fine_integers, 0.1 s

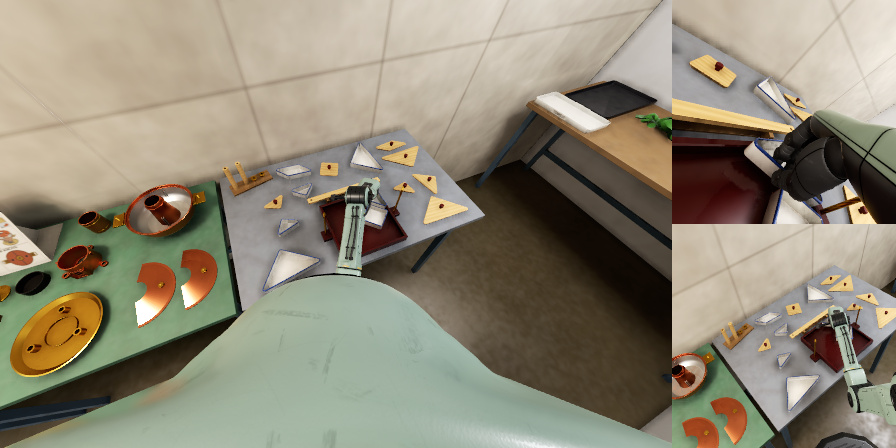R 708 -138 878, 13 -17 -98, 92 -34 18, 0, tips 22 47 148, 34 63 150, 8 64 150, -14 52 68. Base. Camera 99 -1 1646, 54 -1 -84, -1 -100 0
70793,-13818,87827,24132,16627,159,0,2161,4725,14796,3365,6322,14979,789,6386,14985,-1350,5215,6764,0,0,0

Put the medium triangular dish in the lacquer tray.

70799,-13763,87555,24056,16736,177,0,2139,7544,13498,2714,4687,14215,664,5027,14255,-1349,5223,6767,2,0,1
